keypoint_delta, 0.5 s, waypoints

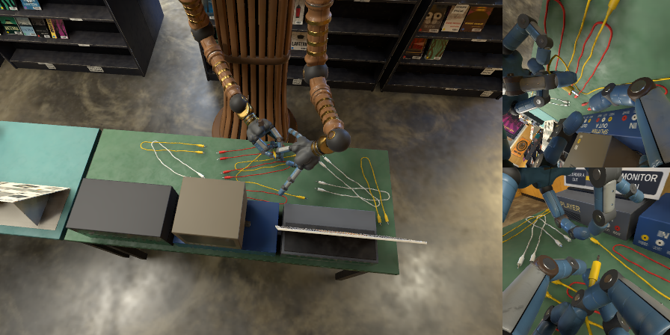R 84 1167 589, 59 32 -74, -65 73 -21, 0, tips 0 -13 177, -26 0 114, 1 5 176, -34 0 132. L 104 1134 542, -61 79 10, 77 61 -16, 18, tips 0 19 163, 145 0 157, 0 -19 163, -143 0 160. Base. Camera 2061, -2 91 41, 100 3 0

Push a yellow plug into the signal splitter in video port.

R507499487501517507492521505t500500500i500500500m500498499r500501501 L518502495496498503503503501t500500500i500500501m500500500r497500498 B500500500
